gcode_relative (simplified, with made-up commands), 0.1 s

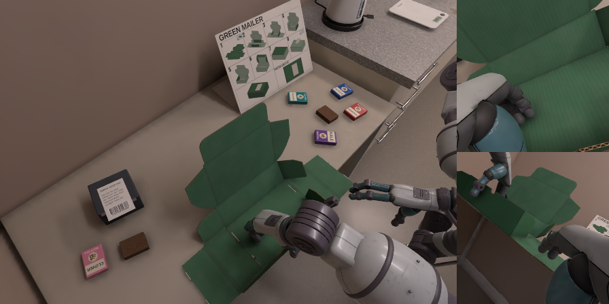R 295 299 792, 41 22 -89, 82 34 46, 119, tips 22 -31 142, 30 146 143, 6 147 144. L 445 607 834, -23 -4 -97, -97 -11 24, 84, tips 22 -4 153, 29 -109 154, 6 -108 155. Base. Camera 352 897 1628, 40 -43 -81, -72 -69 0

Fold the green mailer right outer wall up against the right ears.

T1 G91 G1 X-4.0 Y-0.8 Z-15.1 A0.0 B-1.4 C1.5 S119.0
T1 M100 (thumb) 0.5 -3.4 -3.7
T1 M100 (index) 0.1 3.6 -3.2
T1 M100 (middle) 0.0 3.5 -3.2
T2 G91 G1 X0.0 Y0.0 Z0.0 A0.0 B0.0 C0.0 S84.0
